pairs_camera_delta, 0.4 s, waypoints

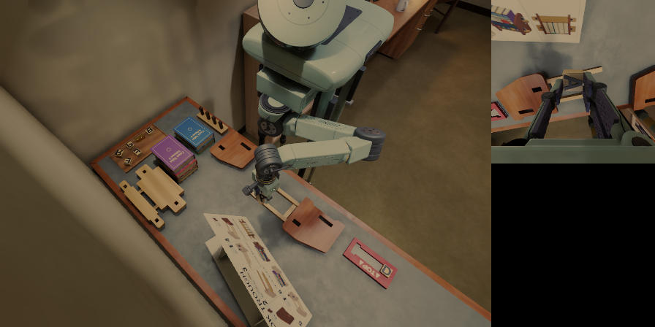R 66 117 911, 1 52 85, -56 -70 44, 33. Base. Camera 1004, -2 -53 -85

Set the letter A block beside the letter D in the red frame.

position x=+114 y=+55 z=-28 rotation rx=-0.8 ry=-15.0 rz=-25.0 grip=-11 | base forward=+0 left=+0 turn_left=+0.0
